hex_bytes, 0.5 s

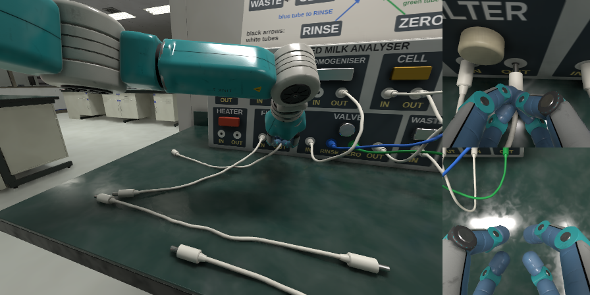R 469 -36 137, 18 82 54, 49 40 -77, 22, tips 0 -18 123, 18 0 123, 0 18 123, -18 0 123. L 154 132 450, 21 67 71, 82 -52 25, 0, tips 0 2 122, 6 0 124, 0 -9 123, -9 0 122. Base. Head 19 19. Camera 193, 0 33 95, 100 0 0

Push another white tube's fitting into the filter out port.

800800800800800800D2280080080080080080080080080080080080081380C7F07FF8027E5FFF80085987F8598008CD80079A8C079A8008B3800800800800800
